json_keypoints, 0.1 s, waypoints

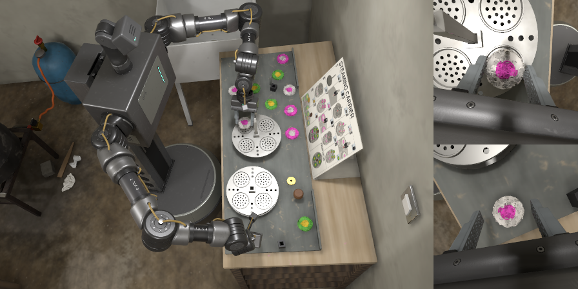R 576 -383 68, -1 37 -93, 100 3 0, 72. L 448 89 101, 1 -36 -93, -100 -2 0, 57. Camera 744 -729 1506, -24 43 -87, 96 26 -14
{"right": {"points": [577.0, -427.5, 179.0, 529.9, -384.1, 67.6, 621.6, -381.0, 67.8]}, "left": {"points": [446.5, 131.8, 212.9, 409.7, 87.9, 100.8, 486.1, 89.7, 101.0]}}

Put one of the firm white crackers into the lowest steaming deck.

{"right": {"points": [576.7, -435.1, 169.6, 530.1, -392.9, 57.6, 621.9, -391.0, 57.7]}, "left": {"points": [446.7, 132.0, 213.6, 412.3, 88.8, 101.3, 483.1, 90.5, 101.3]}}
